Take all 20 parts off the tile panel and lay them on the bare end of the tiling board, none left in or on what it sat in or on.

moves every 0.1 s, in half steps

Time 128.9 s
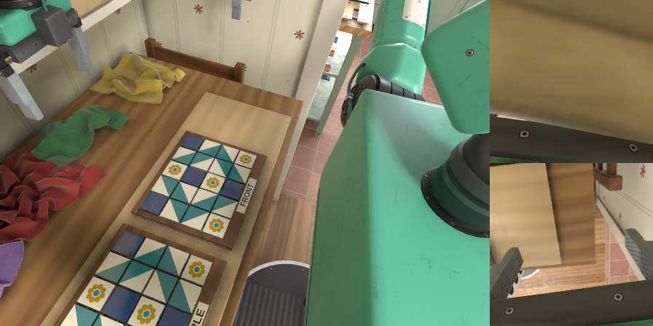C551 R506582445500600500524500597110e597543437 L437573338500600500525500597110e446558255

R503498497 L503498497
B498503500
B491511500
B483521500
B474531500
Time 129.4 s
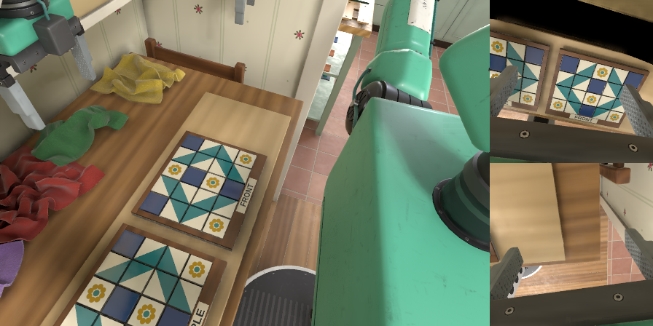C551 R509582438500600499524501597110e600543432 L440573332500600499525501597110e448558249

B468538500
B463544500
B461547499
B460549499
B462547500
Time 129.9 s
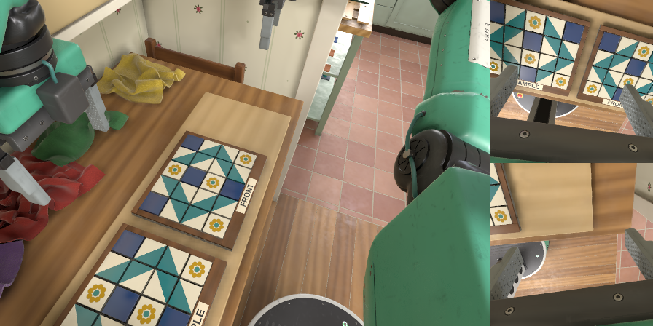C551 R523582409500600500524500597110e613543404 L454573303500600500525500597110e461558222

B465543500
B470536500
B477527500
B485518500
hold
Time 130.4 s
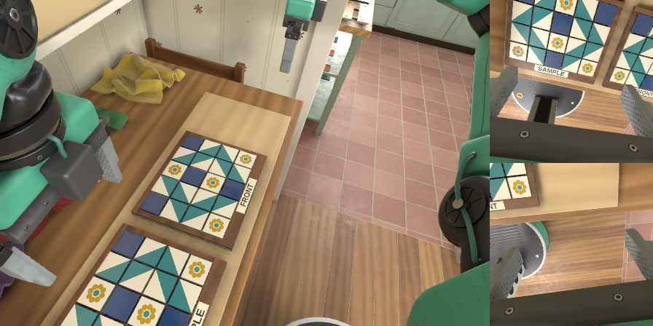C551 R531581391499600500524500597110e622543384 L463573284500600500525500597110e471558202

R499500501 L499500501
hold
hold
hold
hold
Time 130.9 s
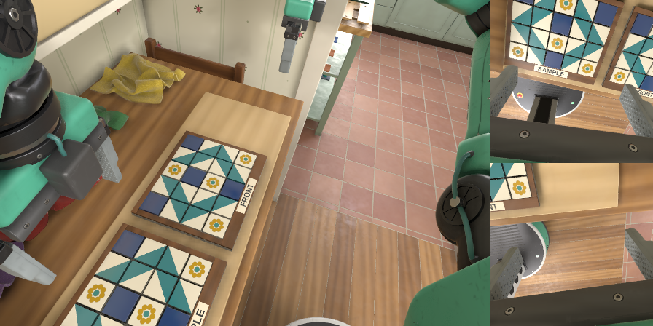C551 R531582391500600500524500597110e623543383 L463573285500600500525500597110e471558202

hold
hold
hold
hold
hold
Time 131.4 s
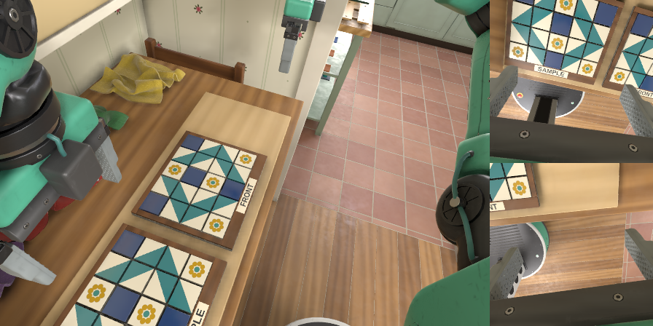C551 R531582391500600500524500597110e623543383 L462573285500600500525501597110e471558202

R503498497
R503504503499504501500
R506510508497508503500
R509516514496512501500
R512522517496516501500
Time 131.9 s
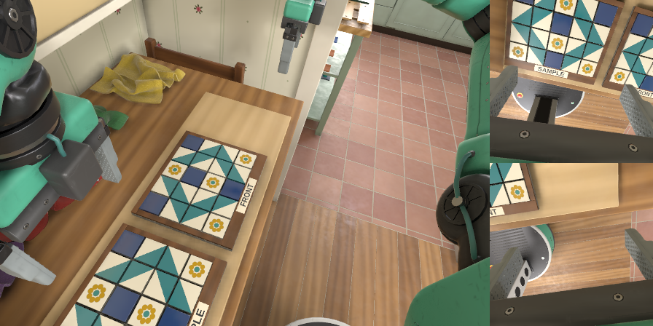C551 R532584393498600498530503596110e624546384 L462573285500600500525500597110e471558202

R510528518494520503500e506538511
R507536521492522503500e504550515
R506542523492524503500e502552516
R500550520490526502500e499556516
R495556514489526503500e492564517
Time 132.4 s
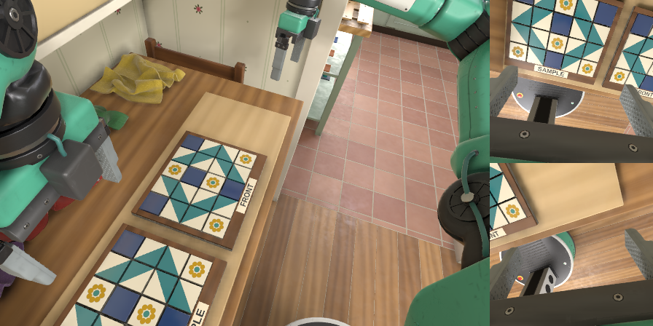C551 R532596400494599489551512585110e625558387 L463573285500600500525500597110e471558202

R487560513489526500500e485572519
R479564507489526500500e476574519
R470566499489526497500e465572519
R459564491489524497500e458568518
R450562485490522496500e448564516
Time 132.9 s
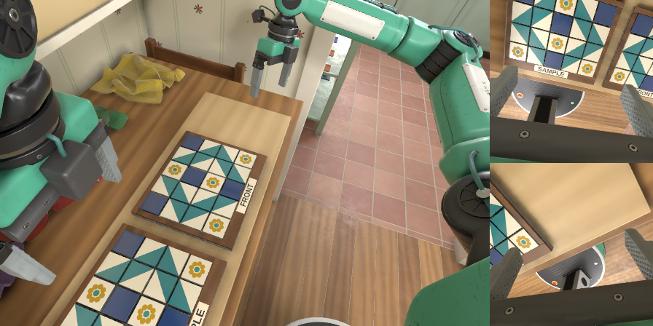C551 R524614401492598480569520569110e619575392 L462573285500600500525500597110e471558201

R443558478494520494500e439560514 Le501502504
R436552471496518493500e432552512
R430540468498516493500e427540509
R427534466501516493500e421526507
R427526463504514493500e422522502
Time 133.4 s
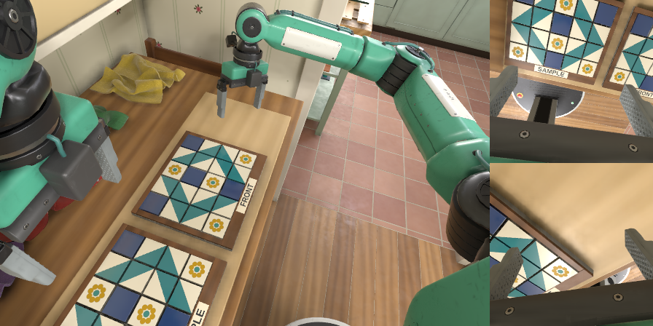C551 R505626393496598479581516557110e602587394 L462573285500600500525500597110e471558202

R429518461506512494500e421508501
R432510464508510494500e424498498
R436500468513510496500e424494495
R440496470513510496500e431488494
R447492471513508498500e435484492
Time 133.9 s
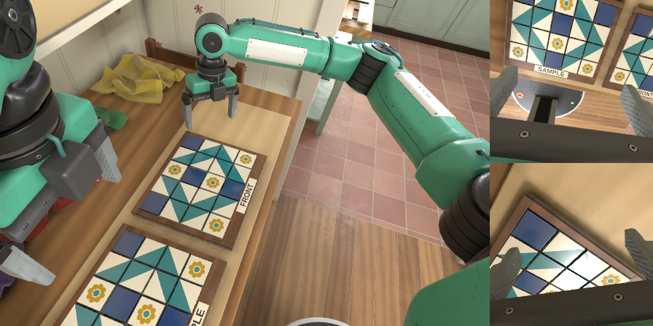C551 R487628385499599488587507549110e582586394 L462573285500600500525500597110e471558202

R454488478513508498500e442484491
R460486481513508498500e448480491
R467486485511506500500e457480492
R474486486511504500500e467482493
R481488490508504500500e473488493
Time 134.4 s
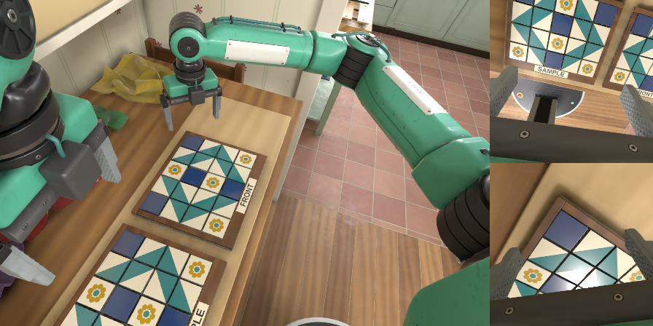C551 R478625381500600498589501545110e571581392 L462573285500600500525500597110e471558202

R489490492506502500500e479494496
R496494496e489498497
Re493500499
hold
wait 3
R503496497
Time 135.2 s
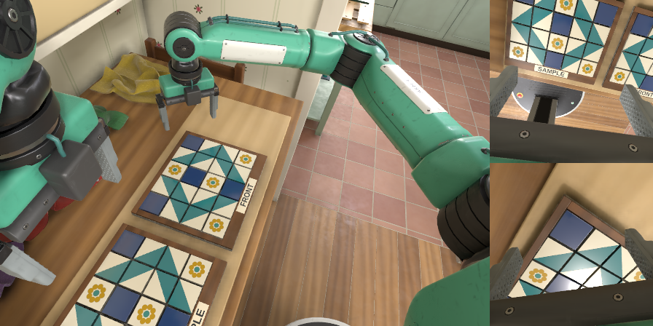C551 R476625381500600500590500544110e569580391 L462573285500600500525500597110e471558202

R504494496
hold
hold
R500498497
R500504497
R503512497500500500466
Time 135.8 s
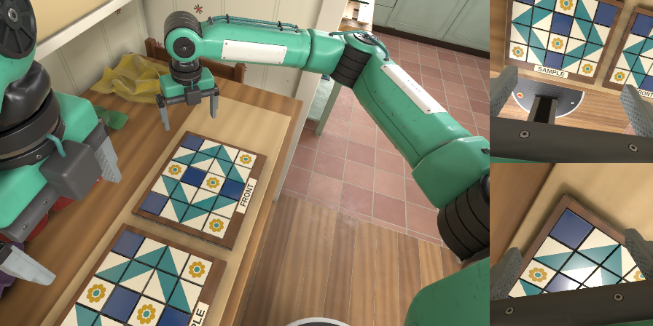C551 R477625380500600500590500544110e569580391 L462573285500600500525500597110e471558202

R503526497
R501536499
R501542499
R501540499
R501532496
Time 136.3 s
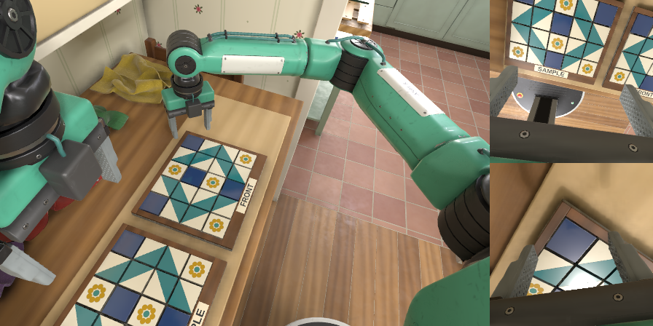C551 R477635380500600500590500544076e570584391 L462573285500600500525500597110e471558202

R501518496501502501500
hold
hold
hold
R501500499
R501504499500498500500
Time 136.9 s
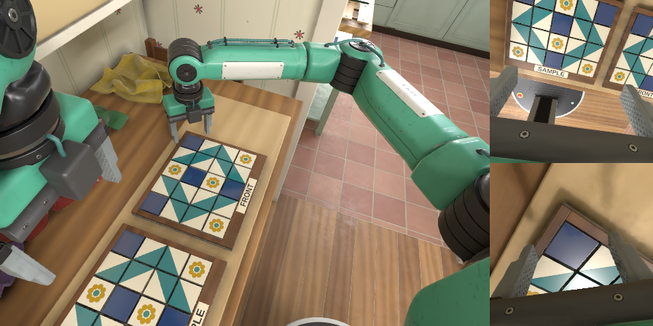C551 R477638380500600500590500544076e570585391 L462573285500600500525500597110e471558202

R500508497
R499508496
R500508497
R500508497
R501508499
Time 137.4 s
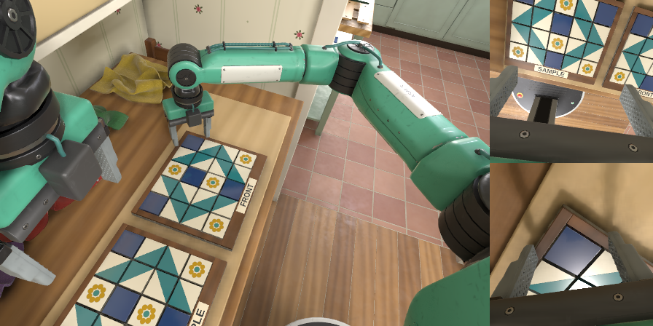C551 R476640380500600500590500544076e570586391 L462573285500600500525500597110e471558202

R501508499
R501508499
R501498499
hold
hold
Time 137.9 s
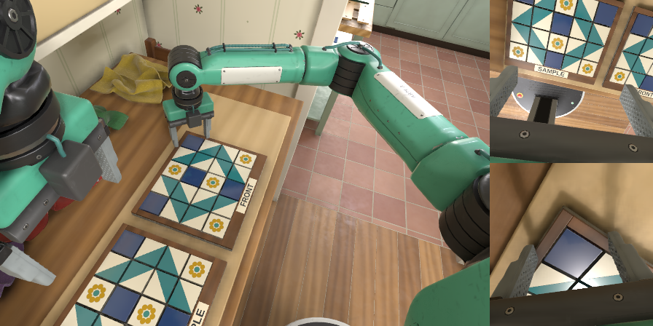C551 R476641380500600500590500544076e570586391 L462573285500600500525500597110e471558202

hold
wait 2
R503498494
R503498491
hold
hold
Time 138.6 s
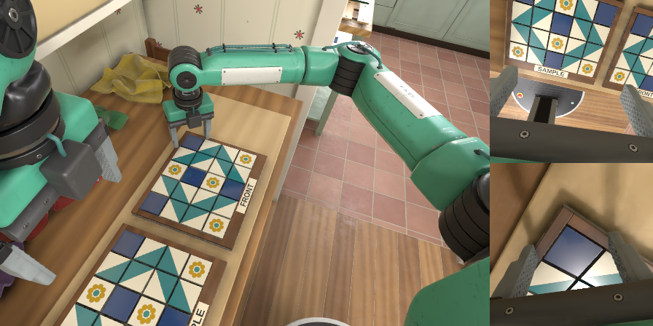C551 R476641380500600500590500544076e570586391 L462573285500600500525500597110e471558202

R501498496500500500485
hold
hold
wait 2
R501498499501500499496
hold
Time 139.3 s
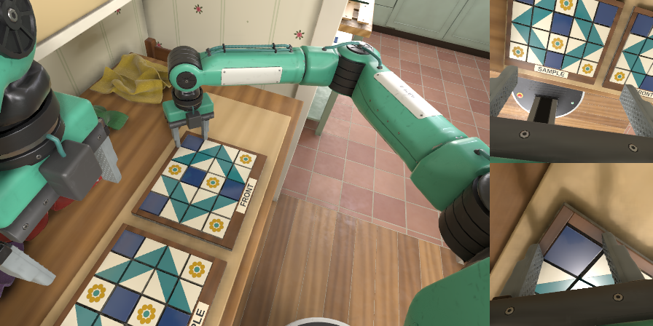C551 R476641379500600500590500544064e569586391 L462573285500600500525500597110e471558202

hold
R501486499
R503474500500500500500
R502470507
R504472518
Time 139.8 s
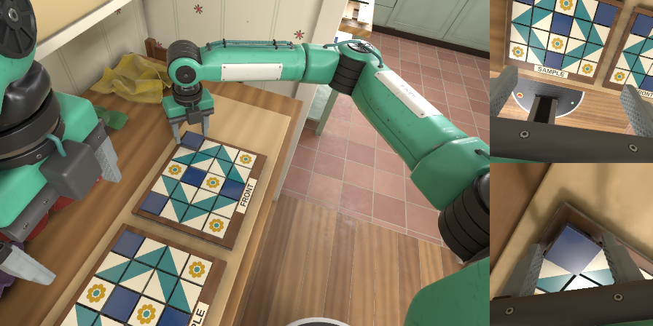C551 R476638380500600500590500544064e570585391 L462573285500600500525500597110e471558202

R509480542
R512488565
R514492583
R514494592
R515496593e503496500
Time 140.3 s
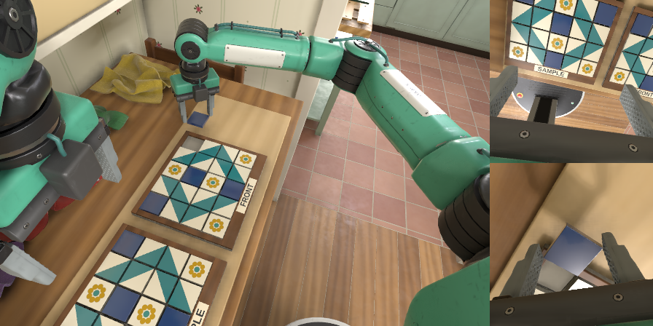C551 R479635399500600499590500544064e572584392 L463573285500600500525500597110e471558202

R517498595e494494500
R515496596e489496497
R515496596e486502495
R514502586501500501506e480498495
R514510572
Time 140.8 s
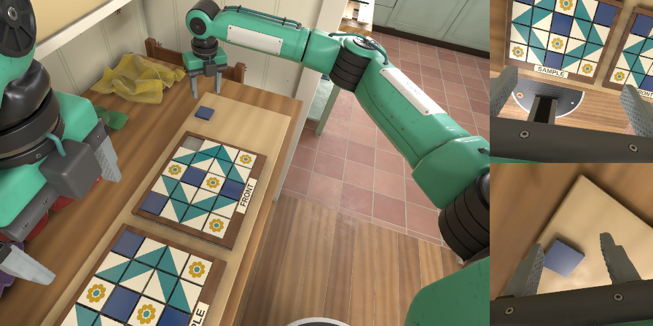C551 R483635424500600499590500544061e571583392 L463573285500600500525500597110e471558201

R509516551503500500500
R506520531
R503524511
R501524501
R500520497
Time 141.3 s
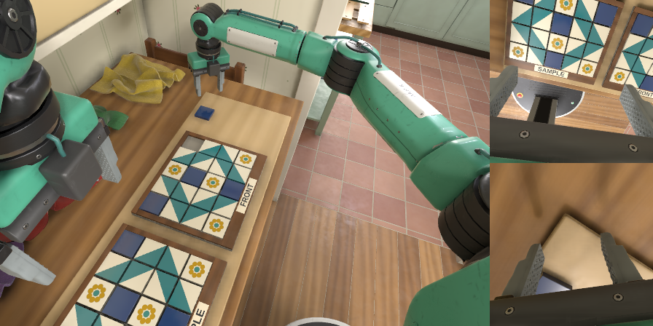C551 R484642432500600500590500544061e568585391 L462573285500600500525500597110e471558201

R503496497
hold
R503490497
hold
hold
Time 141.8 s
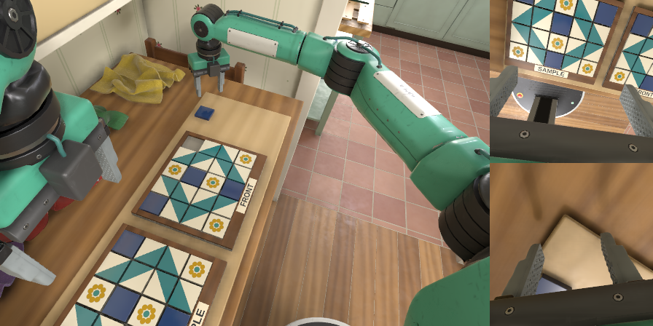C551 R484642432500600500590500544061e569585391 L462573285500600500525500597110e471558201

R500484497
R501472496500498500496
R501464490500492500500
R501466482500484500500
R498478467500470500500
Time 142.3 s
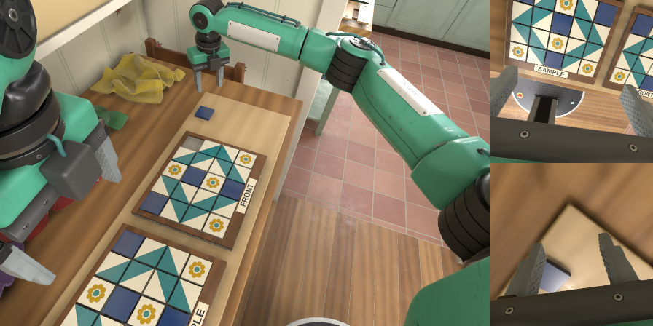C551 R484635430500600500585500552057e569583391 L462573285500600500525500597110e471558201

R497490455500454500500
R498496442500440500500
R498498436497436500500
R496504438497438500500e504500501
R496512446500446500500e503502500
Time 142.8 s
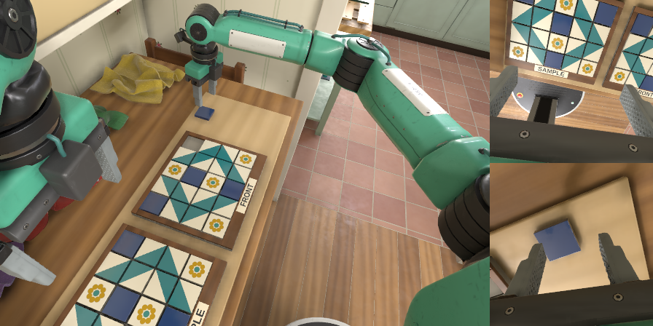C551 R482636415500600500546500589057e573584392 L462573285500600500525500597110e471558202

R498520462500462500500e497504500
R500524477500478500500
R501516487500490500500
hold
hold
